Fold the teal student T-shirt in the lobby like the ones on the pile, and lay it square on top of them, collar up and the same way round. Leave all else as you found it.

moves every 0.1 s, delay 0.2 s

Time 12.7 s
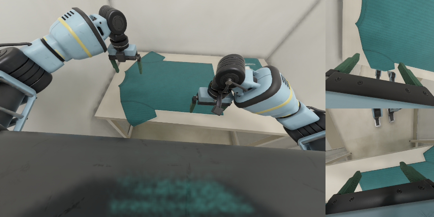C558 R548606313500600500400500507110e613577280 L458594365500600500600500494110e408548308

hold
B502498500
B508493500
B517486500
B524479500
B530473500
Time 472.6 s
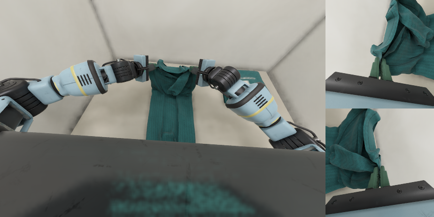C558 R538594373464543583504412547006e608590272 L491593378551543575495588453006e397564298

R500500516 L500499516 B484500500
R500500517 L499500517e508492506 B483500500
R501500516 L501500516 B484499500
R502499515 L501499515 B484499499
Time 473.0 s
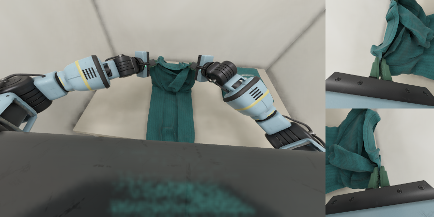C558 R538594381464543583504412547006e604588276 L491593386551543575495588453006e400561300

R502500515 L500501515 B484500499
R501500515 L501500515 B485500500
R499499514 L500499514 B486500500
R501500514 L501500514 B486500500
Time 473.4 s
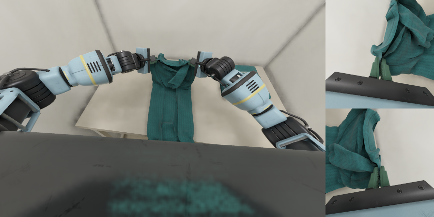C558 R539594388464543583504412547006e601586280 L491593393551543575495588453006e404559303

R502500513 L501500513 B487499500
R501500512 L500500512 B488499500
R501500512 L500500511 B488500500
R500500511 L500500511 B489500500
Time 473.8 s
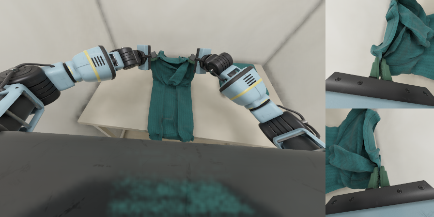C558 R539594394464543583504412547006e599584284 L492593399551543575495588453006e408558306

R499500509 L500499510 B490500500
R501499509 L500500510 B491500500
R502500509 L500501509 B491500500
R501500508 L501500508 B492500500
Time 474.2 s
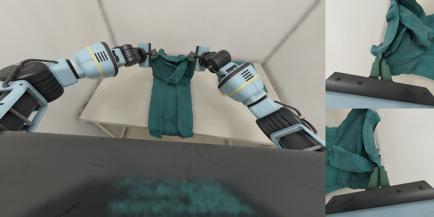C558 R539594399464543583504412547006e596582287 L492593403551543575495588453006e412556308

R500500506 L500499506 B493500500
R500500505 L499500505 B494499500
R500500505 L500500505 B495499500
R501500504 L501500504 B497500500
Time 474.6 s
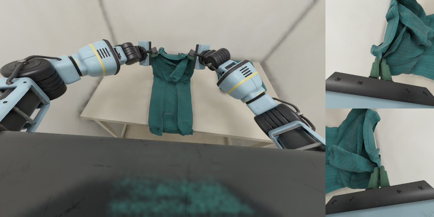C558 R539594402464543583504412547006e595580288 L492593407551543575495588453006e414554309

R501500503 L501500503 B498500500
hold
B499500500
hold
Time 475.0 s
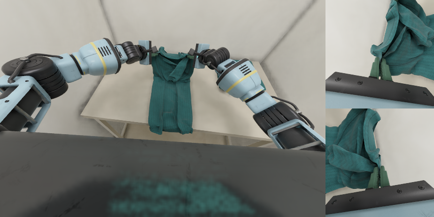C558 R540594403464543583504412547006e594580289 L492593408551543575495588453006e416554309

hold
hold
hold
R500496495501500500500 L500496495501500500500
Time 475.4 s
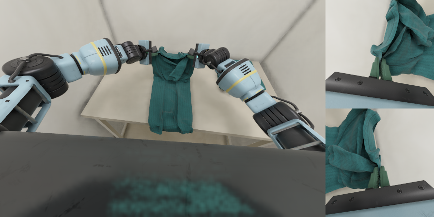C558 R540594403464543583504412547006e594580289 L492593408551543575495588453006e416554309

R500492490502500500500 L500492489
R500490487502500500500 L500491486502500500500
R499490486502500500500 L500492485503500499500
R499490485503500499500 L500492484503500499500
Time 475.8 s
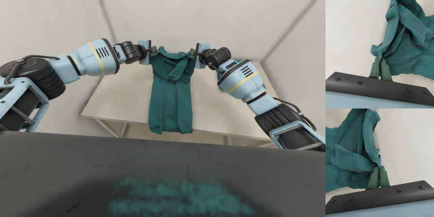C558 R539591400464541584505411545006e596581287 L492590404551542575495589454006e412555308

R500491484503500499500 L500491484502500500500
R499491483503500500500 L500491482503500500500
R500492482503500500500 L500493481503500499500
R499494481504499500500 L500495480503500499500
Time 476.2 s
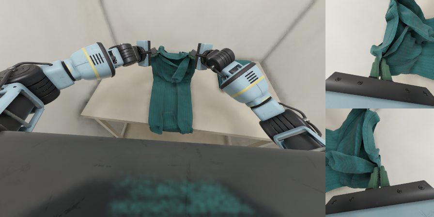C558 R539587393464538585504409542006e601584283 L492587397551538577496591458006e405559305

R499495481504499500500 L500495479503500500500
R499498479503500500500 L499498478503500500500
R499501478 L500500477503500500500
R499504477502500500500 L499504476502500500500
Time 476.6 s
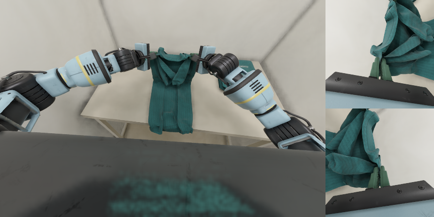C558 R539585384464533587504407537006e605588278 L492585387551534579496593462006e400563301

R500506477 L500506475502500499500
R500510476502500500500 L499509474
R499512475 L500511474501500500500
R499513475502500499500e500520477 L499513474502500500500
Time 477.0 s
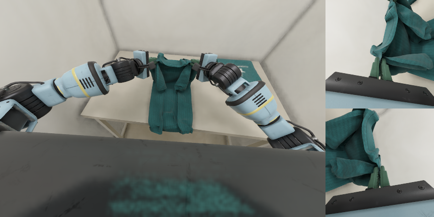C558 R539587373464531588504406535006e608593270 L492587376551532580497593465006e395569296

R499514475502500499500e482537468 L500515474
R498517475502500500500e464549459 L499516474502500500500
R500518475e457547456 L499516474502500500500
R501518476502501500500e459537457 L500517474
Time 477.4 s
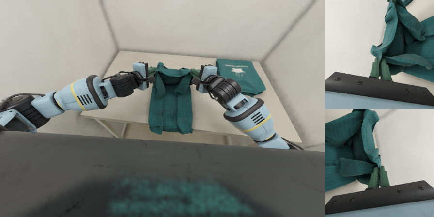C558 R538594362463529588503406533006e601607257 L491594365551530581497594467006e392576290

R500517477e464528460 L499517475502500500500
R500516477502500500500e471520463 L499517476e495513486
R499516478e479514466 L499518476501500500500e496512487
R499516480501501499500e484509468 L500517477e497513487
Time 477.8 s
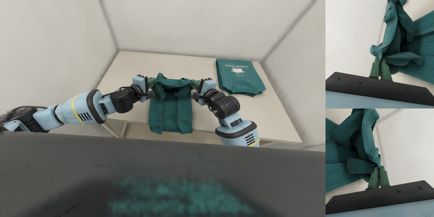C558 R538602351463528589503405531006e586620239 L491601353551528581497595469006e390583284

R499518481501501499500e488506469 L500519479501500500500e498514486
R499519481501500500500e491504470 L500519480
R499519481501500500500e493503471 L500519480501500500500
R499518482501500500500e492502472 L500518480
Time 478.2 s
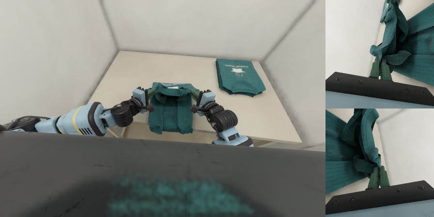C558 R538609342464527590503404530006e580623225 L491609344551527582497595470006e389588278

R499518483501500500500e489501473 L500518481501500500500
R500517483e487500473 L500517483
R500517484501500500500e488500474 L500518483501500499500
R499515485502500500500e489499477 L499516483
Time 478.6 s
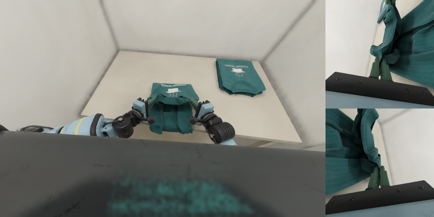C558 R538617335464526590503404528006e576624213 L491617335551526582497596472006e388594272

R499515485e489498478 L499514484501500500500
R499513486501500500500e490497480 L499512485502500500500
R499513487501500500500e492496482 L500513486
R499512488502500500500e493496483 L500512487501500500500
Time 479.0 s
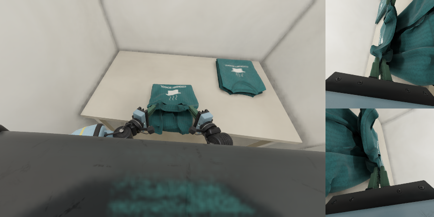C558 R537624328464524590503404527006e571623203 L490623328551524582498596474006e388598266

R500510488e494496485 L499511488
R500509490501500500500e497497487 L499510490501500500500
R500508492501500500500e499497490 L500508492
R500505495 L501506494501500500500
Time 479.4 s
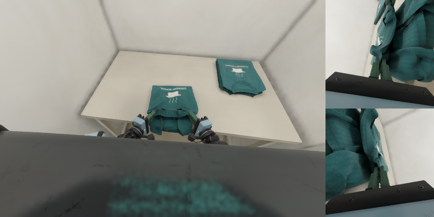C558 R537628323464522591503403525006e569621197 L490628323551523583498597475006e388600262

L500502498
hold
hold
hold
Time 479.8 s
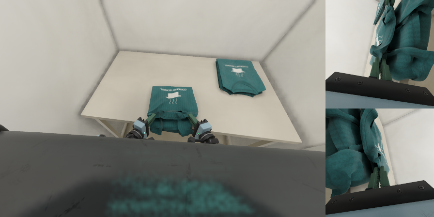C558 R537630322464522591503403524006e569621195 L490630322551522583498597476006e388601261

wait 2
B493501500
B478502500
B464504500
B457505500
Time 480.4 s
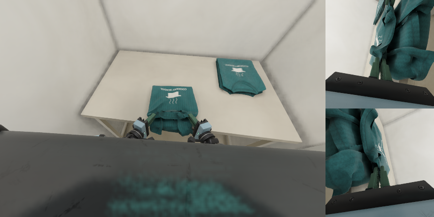C558 R537630321464522591503403525006e569621194 L490630321551522583498597475006e388601259

B460504500
B473502500
hold
hold
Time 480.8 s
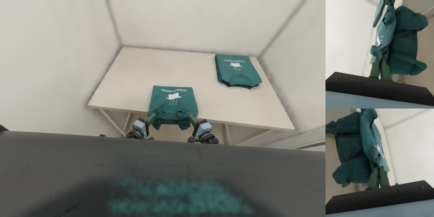C558 R537629322464521591503403524006e569621197 L490630322551521583498597476006e389601262

hold
hold
hold
hold
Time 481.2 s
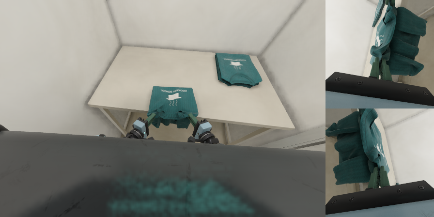C558 R537630322464522591503403524006e569621195 L490630322551522583498597476006e388601260

hold
hold
hold
hold
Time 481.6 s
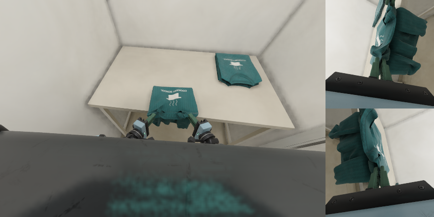C558 R537630322464522591503403524006e569621195 L490630322551522583498597476006e388601261

hold
hold
hold
hold
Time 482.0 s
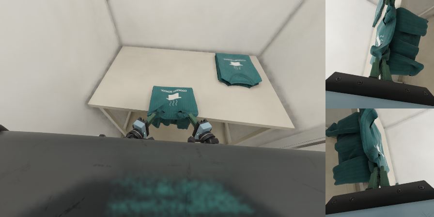C558 R537630322464522591503403524006e569621196 L490630322551522583498597476006e388601261

hold
hold
hold
hold
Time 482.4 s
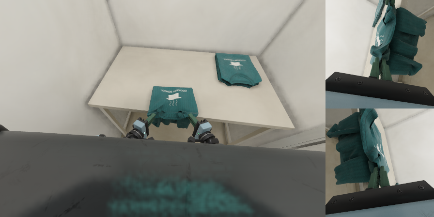C558 R537630322464522591503403524006e569621196 L490630322551522583498597476006e388601261

hold
hold
hold
hold
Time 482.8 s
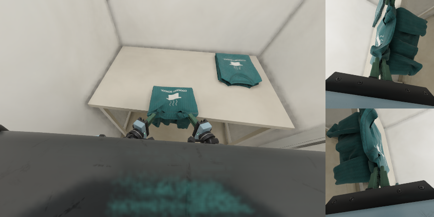C558 R537630322464522591503403524006e569621196 L490630322551522583498597476006e388601261

hold
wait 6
R500495504 L500495505
R501490509 L500489510
R501487513499500500500 L500486513499500500500
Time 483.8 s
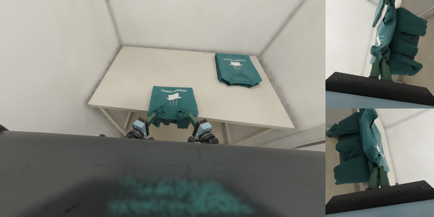C558 R537630322464522591503403524006e568621196 L490630322551522583498597476006e388601261

R501485514 L501485514
R501483516 L501484515499500500500
R501483517499500500500 L501483517499500500500
R502482519 L501481519499500500500
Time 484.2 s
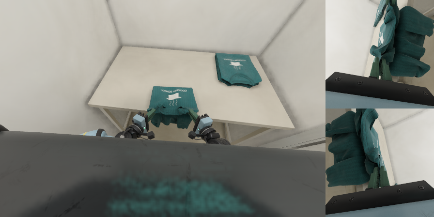C558 R538623328464523591503403525006e565623203 L490624328551523583498597475006e388598266

R502481520499500500500 L501481521499500500500
R502481522 L501481522499500500500
R502480523499500500500 L501480524498500500500e501484520
R501479524 L501479526e502482522
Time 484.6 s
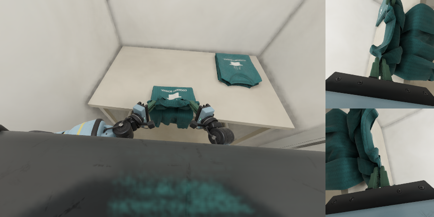C558 R538615336464524590503404527006e562625215 L491615336551524582498596473006e388594273

R501478526499500500500 L501478527499500500500
R502477527498500500500 L502478527498500500500
R502476527498500500500 L502476529498500500500
R502477528498500500500e494493540 L502476531498500501500
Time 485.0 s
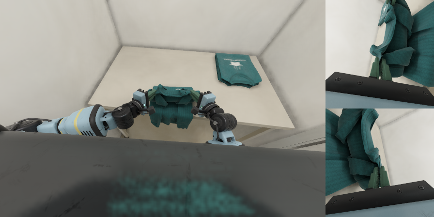C558 R539606347464526590503404529006e561625231 L491606348551526582498596471006e390586282

R502478530498500500500 L502476532498500501500
R502480531 L502480532498500500500
R502484531498501500500 L502484532498500500500
R502489531 L502489532498500500500
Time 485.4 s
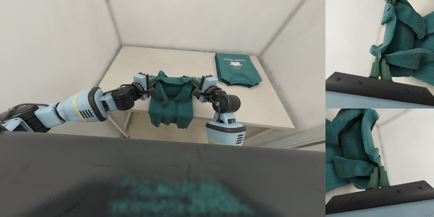C558 R540596360464528589503405532006e560621248 L492596362551529581497595468006e393577290

R502493531498500500500e500486530 L501493532498500500500
R502498531498500500500e500486528 L501498532498500500500
R501500531498500500500e501485526 L501500532497500500500
R502502531497500500500e502484525 L502501530497500501500
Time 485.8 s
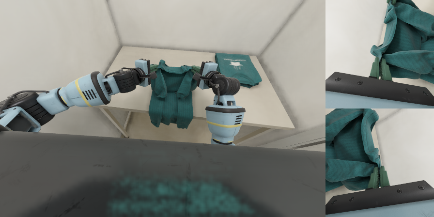C558 R541592374464531588503406535006e560615262 L493591376551531580497594465006e398572297

R503500530497500500500e502483525 L501499530498500501500
R503501529498500500500 L501502529497500500500
R502501527498500500500 L501502529497500500500
R502501526498500500500 L501501527
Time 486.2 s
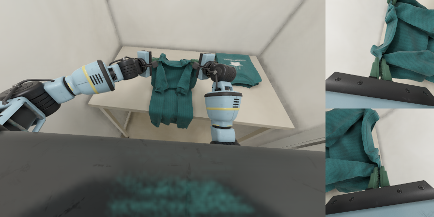C558 R541592388464535586503408539006e561607273 L494592390551535578497592461006e404566302

R502501525498501500500 L501501526498500500500
R501501523498501500500 L501502524498500500500
R500501521498500500500e498482517 L500501521498500501500
R501502519 L500503519
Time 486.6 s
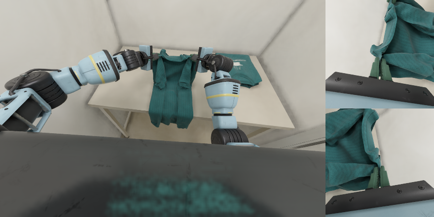C558 R542593400464537585504409541006e562599282 L495592402552538577497591458006e412560307

R501501516499500500500 L500501517499500500500
R501502509 L501501510
R500500503 L500499503
hold
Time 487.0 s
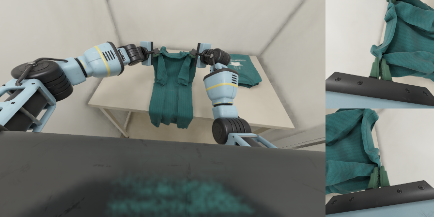C558 R542594408464539584504410543006e562593287 L495593410552539576496590456006e419555310

hold
hold
hold
hold
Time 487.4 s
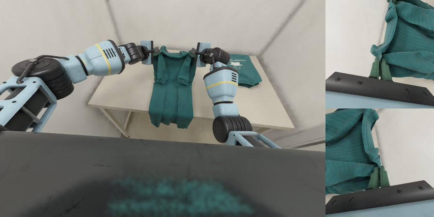C558 R542594408464539585504410543006e562593287 L495593410551539576496590456006e419555310

L500500500
hold
B507500500
B519500500
B534500500
B546500500
B554500500
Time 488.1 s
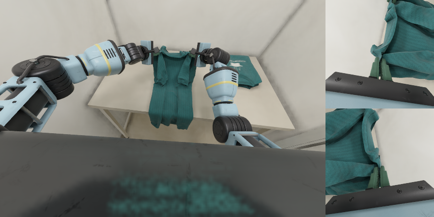C558 R542593408464539585504410543006e563593291 L495592411551539576496590457006e419556314

B556500500
B553499500
B546499500
B535500500
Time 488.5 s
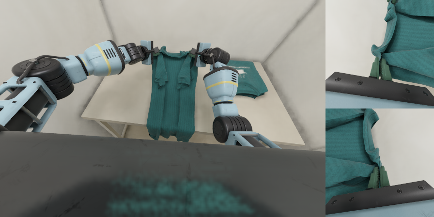C558 R542594408464539584504410544006e563593290 L495594410551540576496590456006e419555312

B520500500
hold
hold
hold
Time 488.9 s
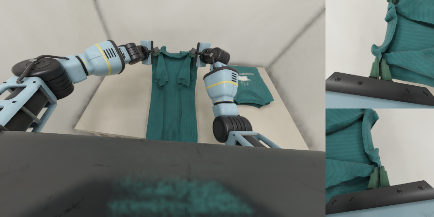C558 R542594407464540584504410544006e562593286 L495594410551540576496590456006e419555309

hold
hold
hold
hold
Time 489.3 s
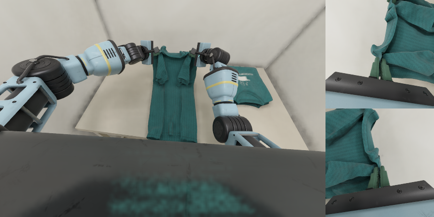C558 R542594408464539585504410543006e562593287 L495593410551540576496590456006e419555310

hold
hold
hold
hold
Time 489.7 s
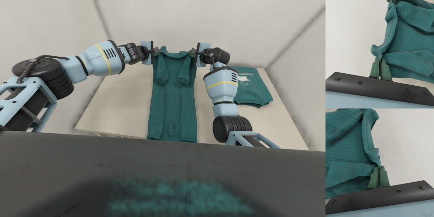C558 R542594408464539585504410543006e562593287 L495593410551539576496590456006e419555310

hold
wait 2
R500497496 L500497496
R500493491 L499493492
R499491489501500500500 L499490489501499500500
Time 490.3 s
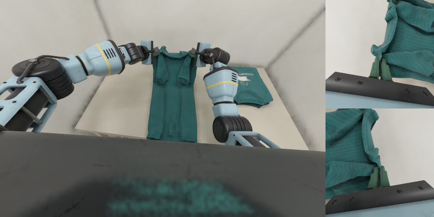C558 R542594408464539584504410543006e562594287 L495593410551540576496590456006e418555310

R499490489 L499490488
R499491488 L499491488501499500500
R499490487501500500500 L500490488
R499490486 L500490486501499501500
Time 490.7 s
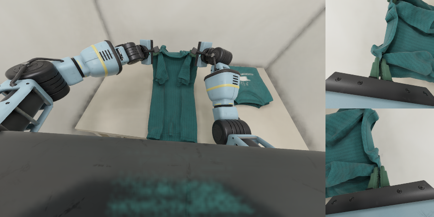C558 R542590403464539585504410543006e562597284 L494589405550539577496590457006e413557308

R500490485 L500490485
R500490484501500500500e497508492 L499491484501499500500
R499490484e496508492 L499491483501499500500
R498490483e497508492 L499491482
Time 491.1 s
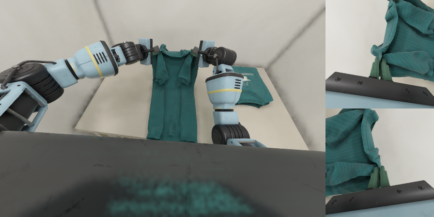C558 R542585396464538585504409542006e562601280 L494585399549538578496591458006e408558306

R498491481501500500500e498508491 L500490481501499500500
R499491480502500500500e499510489 L499491480502499501500
R499491479502500500500e499510488 L500491479502499501500
R499492477502500500500e499510488 L499492477502499500500
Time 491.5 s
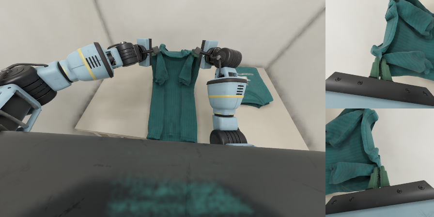C558 R541581388464536586504408540006e561605276 L494581391548537580497591460006e403558304

R498491477502500500500e499510488 L499491476502499500500
R498493476502500500500e498510487 L498493476502499500500
R499493475502499499500e498510485 L500492475503499500500
R499494474503499499500 L499495475503499500500
